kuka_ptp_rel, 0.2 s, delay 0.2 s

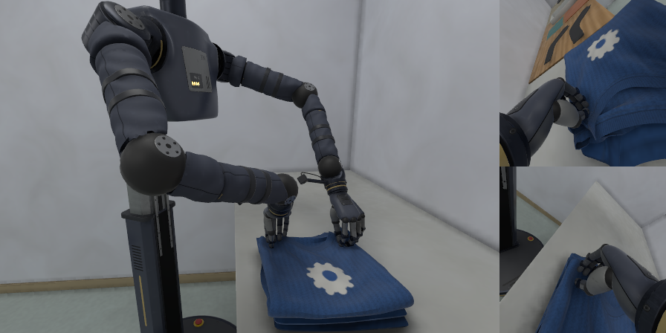R joints 40 29 -84 90 82 -50 -65, 340 -16 62, -1 2 -100, -39 92 2, 13, tips 15 33 124, 21 61 125, 4 60 125, -13 61 121, -28 64 109. L joints 71 22 -126 75 47 -8 40, 529 55 61, 1 -2 -100, -58 82 -2, 1, tips 16 -41 122, 20 -55 124, 4 -58 125, -13 -55 122, -27 -56 110. Torso joints 906. Base. Camera 541 -674 447, -36 90 -23, 93 37 -2

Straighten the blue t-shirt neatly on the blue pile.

R: PTP_REL {A1 -0.05, A2 -0.29, A3 -0.12, A4 0.14, A5 -0.46, A6 0.07, A7 0.58}
R: GRIP(12.9)
L: PTP_REL {A1 -0.18, A2 0.89, A3 0.46, A4 0.76, A5 -0.56, A6 -0.23, A7 -0.19}
L: GRIP(6.6)
L: SET_thumb({thumb_x -1.0, thumb_y 1.1, thumb_z 0.4})
L: SET_ring({ring_x 0.0, ring_y 1.4, ring_z 0.1})
L: SET_little({little_x -0.1, little_y 0.9, little_z 0.0})
